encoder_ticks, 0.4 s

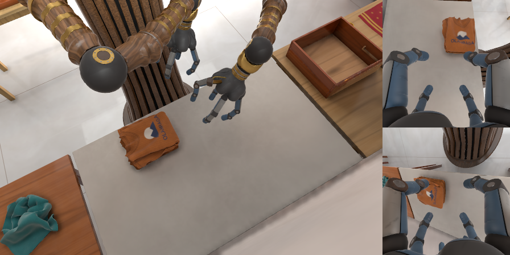R joints -13 81 -108 119 84 -99 82, 271 105 1044, 9 -37 -92, 61 75 -25, 120, tips 0 -69 179, 69 0 179, 0 70 179, -69 0 179. L joints 81 52 -100 123 78 -78 93, 510 169 1031, 1 -59 -81, -62 -64 45, 120, tips 0 70 179, 70 0 179, 0 -69 179, -69 0 179. Torso joints 501. Base. Camera 944 -9 1855, -42 9 -90, 36 93 -7
1902,2965,822,3405,3008,925,2979,120,0,-69,179,69,0,179,0,70,179,-69,0,179,2970,2636,906,3449,2940,1162,3107,120,0,70,179,70,0,179,0,-69,179,-69,0,179,501,0,0,2048

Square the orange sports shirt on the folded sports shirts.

1902,2968,829,3406,3012,924,2977,120,0,-70,179,69,0,179,0,70,179,-69,0,179,2961,2652,914,3451,2946,1163,3115,120,0,70,179,69,0,179,0,-69,179,-69,0,179,500,0,0,2048
